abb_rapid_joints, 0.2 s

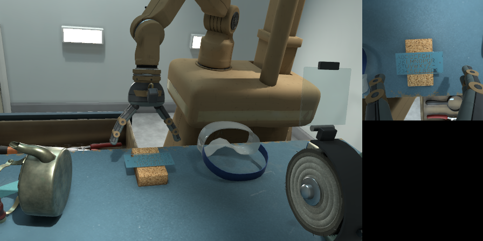R joints -43 53 78 10 45 16, 337 333 212, 0 31 -95, 100 0 0, 106, tips 0 -71 118, 10 70 119, -10 70 119. Torso joints 453. Camera 470 925 564, -30 -85 -44, -95 27 12
MoveAbsJ [-43.2,53.0,77.9,9.7,44.5,15.9], vmax, fine, tool0;
g_MoveTo 105.9;
Set_thumb [0.0,-70.7,118.4];
Set_index [9.7,70.1,118.9];
Set_middle [-9.7,70.1,118.9];
Set_torso [452.6];

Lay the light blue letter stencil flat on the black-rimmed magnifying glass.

MoveAbsJ [-44.5,55.9,76.8,10.8,42.3,17.0], vmax, fine, tool0;
Set_thumb [0.0,-70.8,118.4];
Set_index [9.7,70.4,119.3];
Set_middle [-9.7,70.4,119.3];
